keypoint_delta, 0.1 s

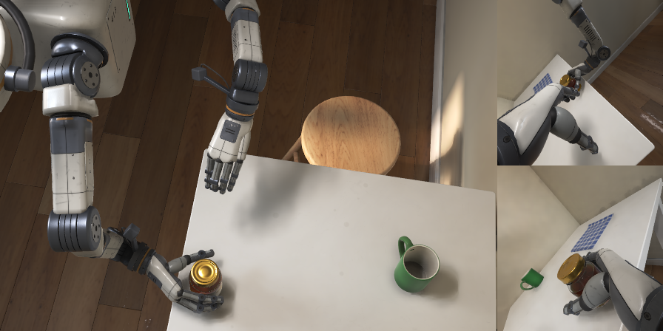R -27 1477 499, 96 19 20, 20 0 -98, 91, tips 15 -6 124, 21 99 125, 4 100 125, -12 101 122, -28 100 105. L -13 1371 719, 0 100 0, 38 0 93, 96, tips 15 12 123, 21 -106 124, 4 -106 125, -13 -107 122, -28 -104 102. Camera 1528, 3 89 46, 100 -3 0

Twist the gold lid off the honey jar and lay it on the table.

R501501500502500493499500508t500506500i500495500m500495500r500495500l500496502 L500500500
